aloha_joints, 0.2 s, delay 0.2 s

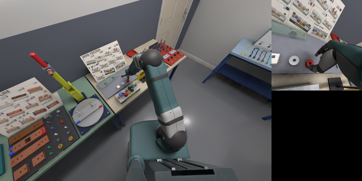R joints -21 48 97 -2 10, 641 242 73, -3 10 -99, 97 22 -1, 25, tips 15 19 124, 16 73 125, 7 44 74. Torso joints 716. Base. Head -2 57. Camera 10 171 804, 54 -1 -84, -3 -100 0
[-0.361, 0.839, 1.688, -0.031, 0.171, 0.26, 0.015, 0.019, 0.124, 0.016, 0.073, 0.125, 0.007, 0.044, 0.074, 0.716, 0.000, 0.000, 0.000, -0.027, 1.000]

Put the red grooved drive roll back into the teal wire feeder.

[-0.360, 0.853, 1.687, -0.049, 0.170, 0.27, 0.015, 0.020, 0.124, 0.016, 0.074, 0.125, 0.007, 0.044, 0.074, 0.716, 0.000, 0.000, 0.000, -0.027, 1.000]
